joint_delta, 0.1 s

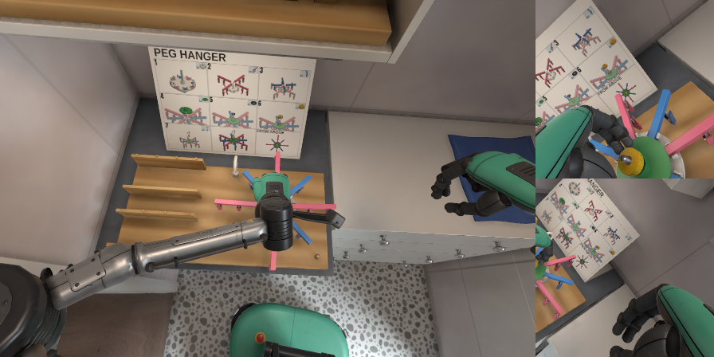R joints 108 49 -89 115 -97 68 -140, 450 -67 361, -1 0 -100, 86 50 -1, 10, tips 15 34 124, 24 59 125, 7 59 125, -10 40 66, -21 39 59. L joints 90 60 -107 121 43 -67 84, 463 199 147, -1 -1 -100, -99 -17 1, 36, tips 15 -21 125, 23 -72 125, 7 -72 125, -10 -41 66, -22 -39 59. Torso joints 397. Base. Camera 256 215 747, 40 2 -92, 18 -98 6

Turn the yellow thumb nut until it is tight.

R500500500500500500500499t500500500i500500500m500500500r500500500l500500500 L484399523454528298748501t500499500i500500500m500500500r500500500l500500499 B500500500
